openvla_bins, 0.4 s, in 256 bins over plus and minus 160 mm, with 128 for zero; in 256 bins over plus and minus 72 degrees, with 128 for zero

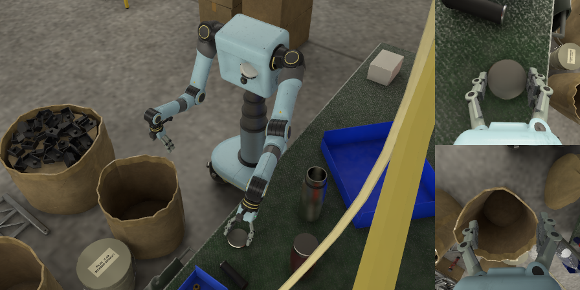R -289 2 2192, 11 61 78, 79 43 -45, 104. L 79 361 1613, -29 89 34, -84 -41 36, 77. Camera 2251, -5 -67 -74

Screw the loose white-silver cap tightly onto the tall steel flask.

128 128 128 128 128 128 255 143 111 145 142 136 121 166
